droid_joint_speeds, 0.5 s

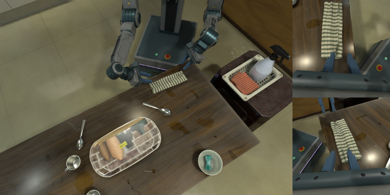R joints 34 -10 58 43 -109 -101, 599 13 564, -36 71 -61, 89 46 0, 30. L joints -2 6 119 29 -97 -44, 465 182 568, 28 -40 -87, -81 -59 1, 30. Torso joints 514. Camera 1104 171 1418, -41 -15 -90, -28 96 -3

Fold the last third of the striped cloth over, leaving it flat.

[0.16, -0.08, -0.46, -0.16, 0.28, -0.18, 0.88, 0.12, -0.02, -0.33, -0.06, 0.14, -0.10, 0.88, 0.000]
